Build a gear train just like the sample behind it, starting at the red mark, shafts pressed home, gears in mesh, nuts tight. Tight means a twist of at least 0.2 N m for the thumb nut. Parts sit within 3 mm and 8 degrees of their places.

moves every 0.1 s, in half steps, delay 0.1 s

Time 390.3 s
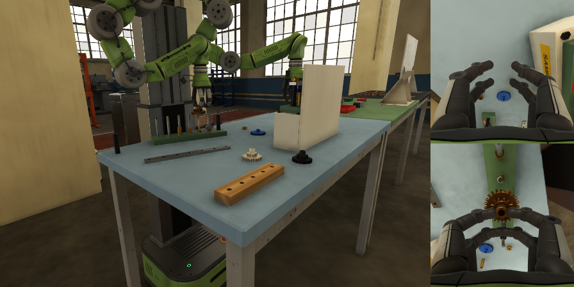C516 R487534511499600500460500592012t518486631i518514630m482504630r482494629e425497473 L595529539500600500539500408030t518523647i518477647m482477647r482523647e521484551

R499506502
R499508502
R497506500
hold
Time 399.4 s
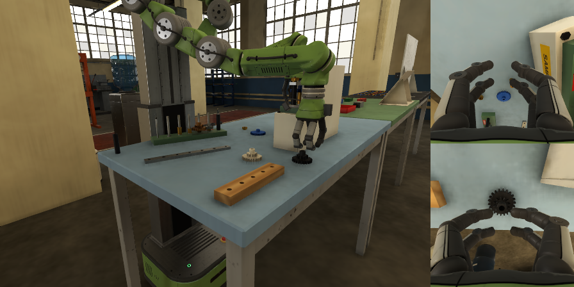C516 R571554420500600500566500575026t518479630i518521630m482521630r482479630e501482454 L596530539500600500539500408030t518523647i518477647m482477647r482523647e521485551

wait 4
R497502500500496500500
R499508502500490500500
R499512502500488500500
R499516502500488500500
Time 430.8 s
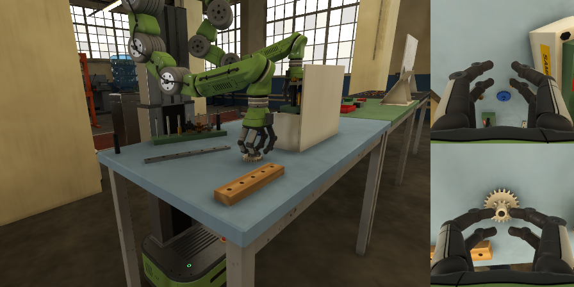C516 R533561427500600501577499564021t519482631i518518630m482518631r482482631e467503467 L596529539500600500539501408030t518523647i518477647m482477647r482523647e522486551

R497500500
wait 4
Rt500505500i500495500m500495500r500505500
hold
Rt500505500i500495500m500495500r500505500
Rt500499500i500500499m500495500r500505500
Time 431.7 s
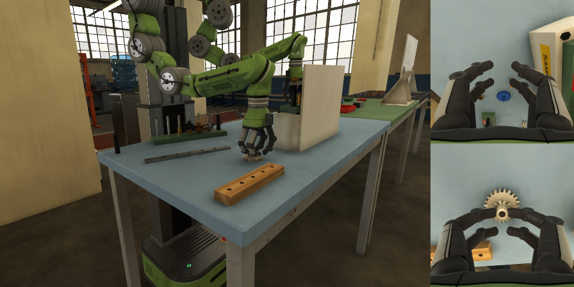C516 R533561427500600501577499564014t519485631i518515631m482513631r482487631e467503467 L596529539500600500539500408030t518523647i518477647m482477647r482523647e522486551

Ri500501500m500495500r500505500
Rm500495500r500505500
Rm500495500r500505500
Rm500495500r500505500
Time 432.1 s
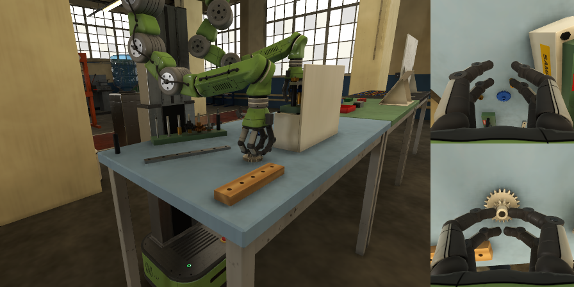C516 R533561427500600501577499564016t519484631i518516631m482508631r482492631e467503467 L596529539500600500539501408030t518523647i518477647m482477647r482523647e522486551

Rt500503499i500497499m500498499r500502499
Rt500506498i500493497m500495497r500505497
Rr500505496
R498498499t500506497i500490496m500492495r500508495
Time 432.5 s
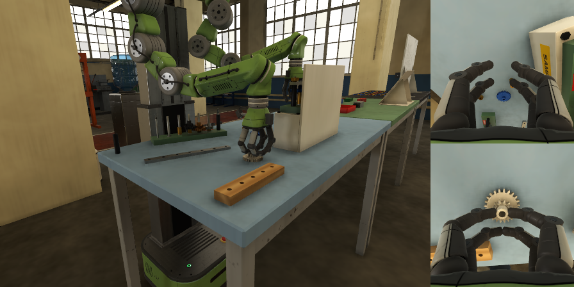C516 R533561427500600501577499564013t519486631i518515631m482506630r482494630e467503467 L596529539500600500539501408030t518523647i518477647m482477647r482523647e522486551

Rt500508495i500487493m500489493r500511493
hold
Rt500509495i500487493m500489493r500511493
hold
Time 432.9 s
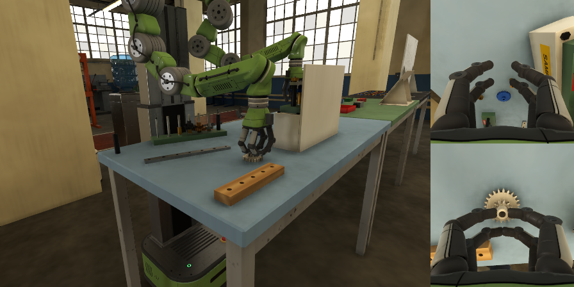C516 R533561427500600501577499564011t519487630i518514630m482506630r482494630e467503467 L596529539500600500539501408030t518523647i518477647m482477647r482523647e522486551

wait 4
R499496502
R497492500
R497490500
R497490500
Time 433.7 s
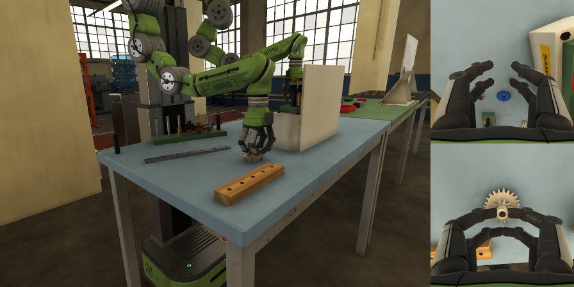C516 R533559427500600501577499564011t519487630i518514630m482506630r482494630e467503467 L596529539500600500539501408030t518523647i518477647m482477647r482523647e522486551

R499490502
R499490502
R497490500
R497494500
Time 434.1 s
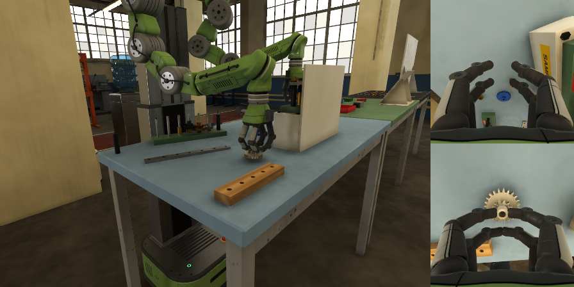C516 R533557427500600501577499564011t519487630i518514630m482506630r482494630e467503467 L596529539500600500539501408030t518523647i518477647m482477647r482523647e522486551

hold
hold
R495492504
R491486506
R487478511
